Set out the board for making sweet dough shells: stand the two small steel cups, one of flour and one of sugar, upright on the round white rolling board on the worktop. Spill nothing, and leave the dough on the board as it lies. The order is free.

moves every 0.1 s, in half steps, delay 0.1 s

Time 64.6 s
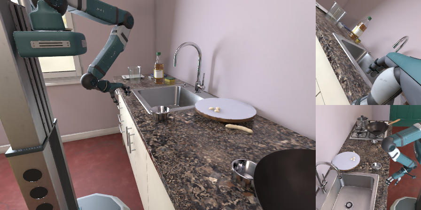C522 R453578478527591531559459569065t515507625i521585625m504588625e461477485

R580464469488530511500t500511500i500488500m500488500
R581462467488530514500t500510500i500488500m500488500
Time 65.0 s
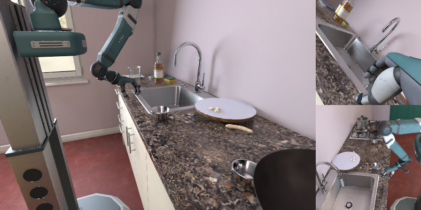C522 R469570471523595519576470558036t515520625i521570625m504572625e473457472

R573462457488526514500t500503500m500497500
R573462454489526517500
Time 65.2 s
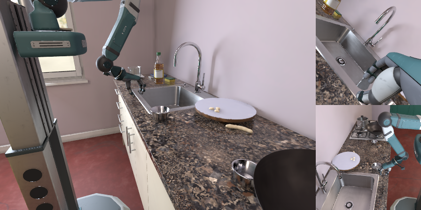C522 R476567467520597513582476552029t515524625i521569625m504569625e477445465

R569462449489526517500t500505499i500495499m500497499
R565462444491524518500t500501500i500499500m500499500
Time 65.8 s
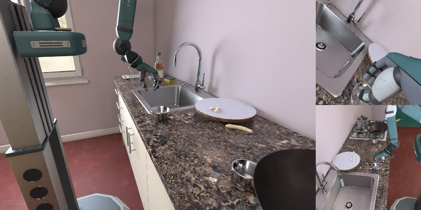C522 R495554448501600501596499527025t515526624i521567625m504567625e473414437

R526474438496520514500
R516482453496514509500
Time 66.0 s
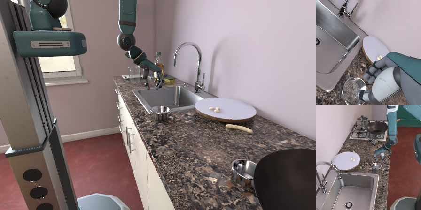C522 R497552441496600500598504519026t515526624i521567625m504567625e470410432

R507490471498508506500
hold
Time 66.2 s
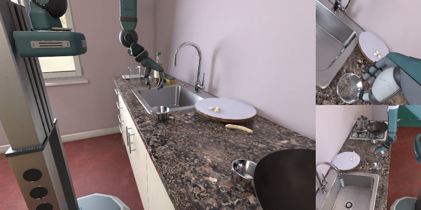C522 R498550438493600499598507516026t515526624i521567625m504567625e469408429

hold
hold
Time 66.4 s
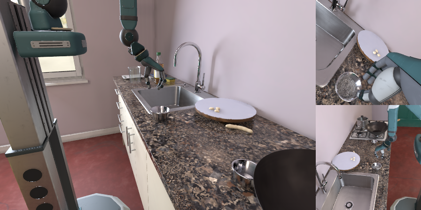C522 R498550438493600499598507516026t515526624i521567625m504567625e469408429

hold
R501502498
R498506499501500496500
R494514498502500489500
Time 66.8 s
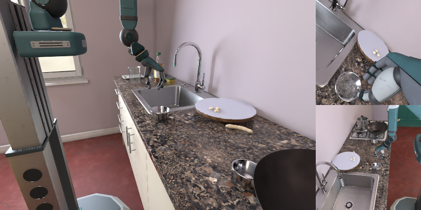C522 R498551438493600499599507516026t515526624i521567625m504567625e470408429

R487526498503500481500
R482534498505500474500
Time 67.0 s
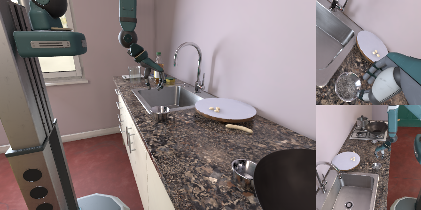C522 R498552437496600500599504516026t515526624i521567625m504567625e471410429

R481540497505498470500
R479544499505498467500
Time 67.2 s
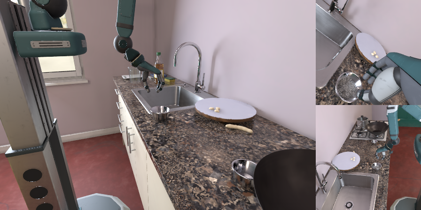C522 R496556437508600502598492516026t515526624i521567625m504567625e479421431

R479546499506500466500
R479546499506500466500
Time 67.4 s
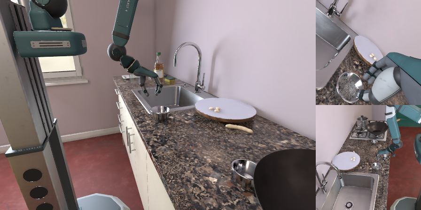C522 R495559437516599503597483516026t515526624i521567625m504567625e482427431

R478546497506500466500
R479548499506500466500
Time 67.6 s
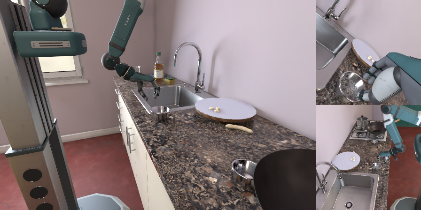C522 R493565437531595505594469516026t515526624i521567625m504567625e490448433

R484552499507500467500
R490556501506500468500
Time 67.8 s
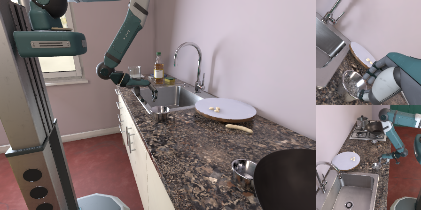C522 R492568437539592507590460515026t515526624i521567625m504567625e491455433

R502556501505500474500
R512552503502500482500
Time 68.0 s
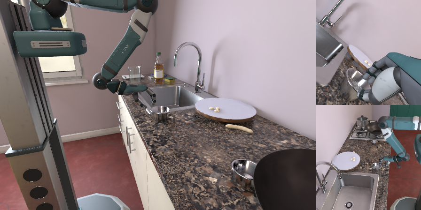C522 R491575437551585509584448514026t515526624i521567625m504567625e491475433

R518542502502500489500
R517530504
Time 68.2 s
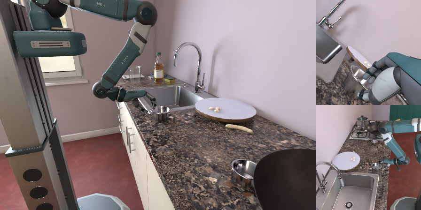C522 R493580437556582510581443514026t515526624i521567625m504567625e490481433

R511516502
hold
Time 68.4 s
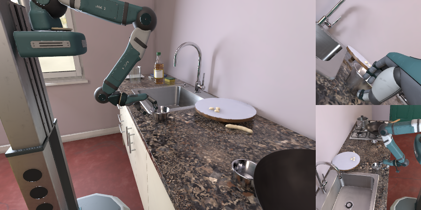C522 R495583438557581510580442514026t515526624i521567625m504567625e490482433

hold
hold
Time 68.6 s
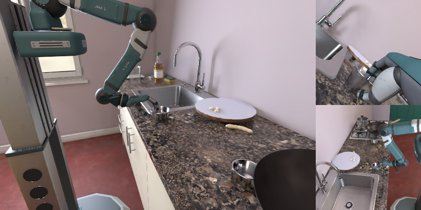C522 R495583438557582510580442514026t515526624i521567625m504567625e490482433

Rt500505500i500495500m500495500
hold
Rt500505500i500495500m500494500
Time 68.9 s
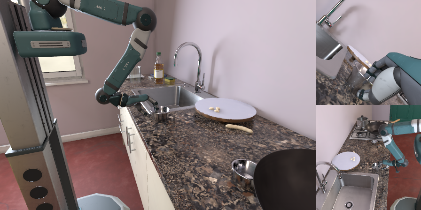C522 R495583438557582510580442514024t515527624i521566625m504566626e490482433

Rt500504500i500495500m500494500
Rt500504500i500495500m500494500
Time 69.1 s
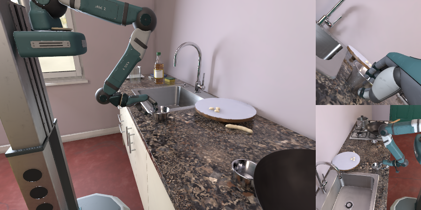C522 R495583438557582510581442514016t515531624i521562625m504562626e490482433

Rt500504500i500495500m500494500
Rt500505500i500494500m500494500
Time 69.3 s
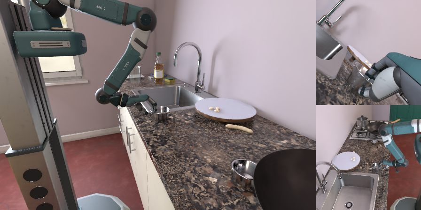C522 R495583438557582510581442514009t515534624i521558626m504557626e490482433

Rt500505500i500494500m500499500
Rt500505500i500494500m500500499
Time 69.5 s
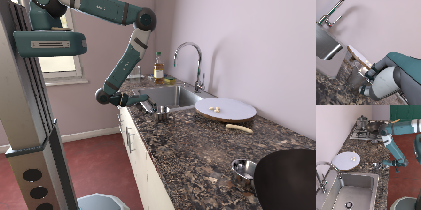C522 R495583438557582510581442514003t515536625i521555626m504555626e490482433

Rt500503499i500498499m500497499
Rt500506497i499496497m500495498
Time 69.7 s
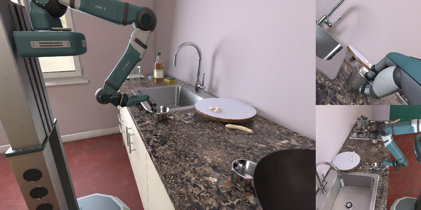C522 R495583438557582510581442514003t515537625i521554626m504555626e490482433

Rt501507497i499495497
Rt501511497i500495498m500494499
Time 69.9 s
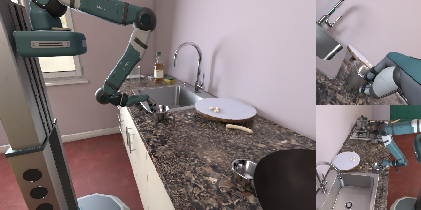C522 R495583438557582510581442514002t515536625i521552626m504554626e490482433

Rt501510498
R500490500i500494498
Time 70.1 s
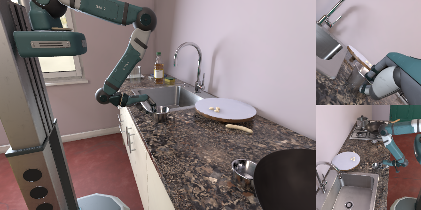C522 R495583438557582510581442514000t515538624i521553626m504553626e490482433

R500474500
R500450500
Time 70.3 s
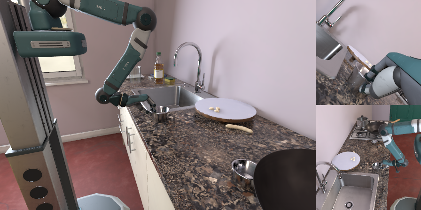C522 R495582438557582510581442514000t515537625i521552626m504553627e491480433

R500424500
R500418500499500497500t501511496m501495497
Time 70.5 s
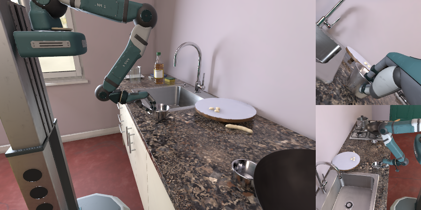C522 R495578438557582510581443514000t515537625i522553626m504553627e491477433

R500434500t501512496i499493498
R500460500t501513496i499493497
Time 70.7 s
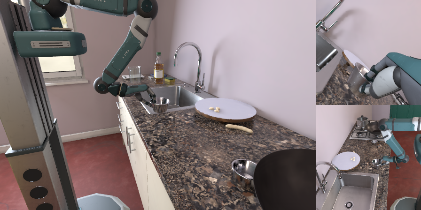C522 R495568438557582510580442514000t516538625i522553626m504552626e492467433

R500482500i499492497
hold
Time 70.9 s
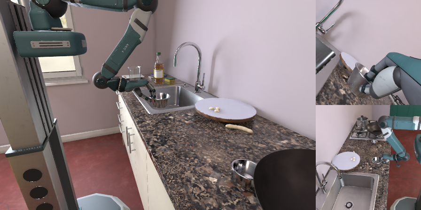C522 R495565438557581510580442514000t516538625i521552626m504552626e492465433

Ri499493497
hold
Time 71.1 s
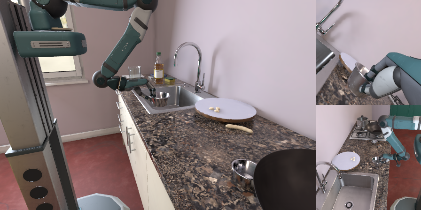C522 R495564438557581510580442514000t516538625i521553626m504552626e492465433

hold
hold
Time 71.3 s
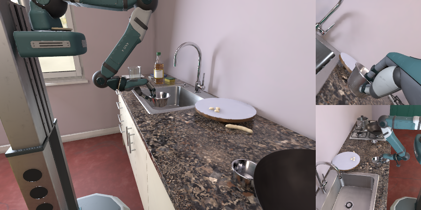C522 R495564438557581510580442514000t516538625i521553626m504552626e492465433

hold
hold
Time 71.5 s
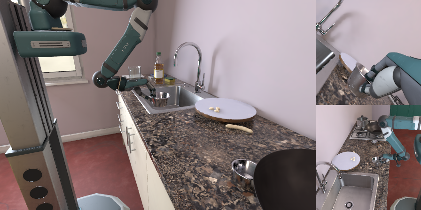C522 R495564438557581510580442514000t516538625i521553626m504552626e492465433

hold
hold
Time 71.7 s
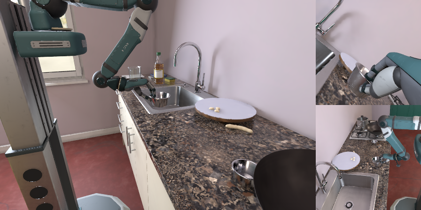C522 R495564438557581510580442514000t516538625i521553626m504552626e492465433

R516498505
R533498512500498500500
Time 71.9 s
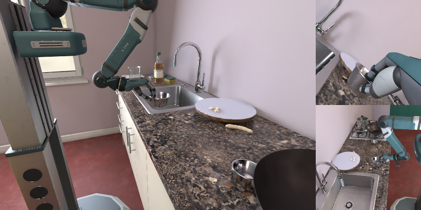C522 R495564438557581510580442514000t516538625i521553626m504553626e492465433

R556500520500496500500
R575500528500496500500
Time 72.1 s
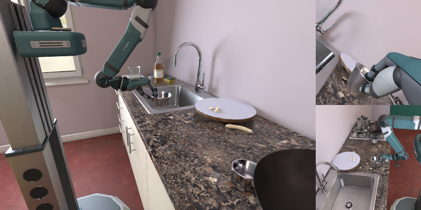C522 R499564439557581510580442515000t516538625i521553626m504553626e491461434

R589498532500496500500
R596498536500496500500
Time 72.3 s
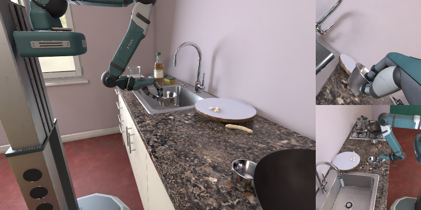C522 R505564441557581511580442515000t516538625i521553626m504553626e491458435

R597496537500496500500
R599496538500496500500
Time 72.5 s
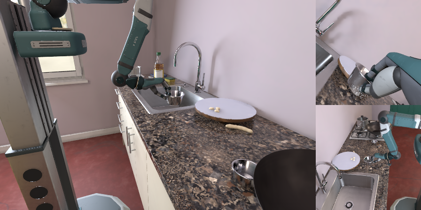C522 R518565446557581512580442517000t516538625i521553626m504553626e490452437

R599498536
R600498537500498500500
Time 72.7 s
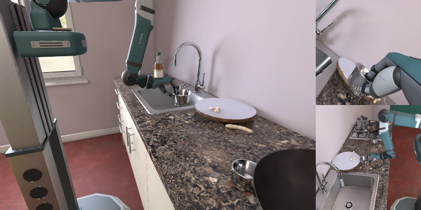C522 R525564449557581513579442518000t516538625i521553626m504553626e490451437

R599496536500498500500
R597496537500498500500
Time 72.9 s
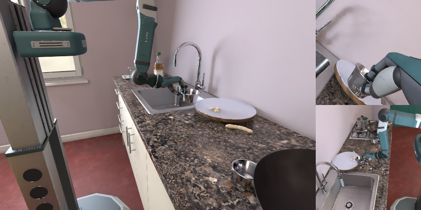C522 R536564453556581513579442518000t516538625i521553626m504553626e489450438

R597498537500498500500
R596500536
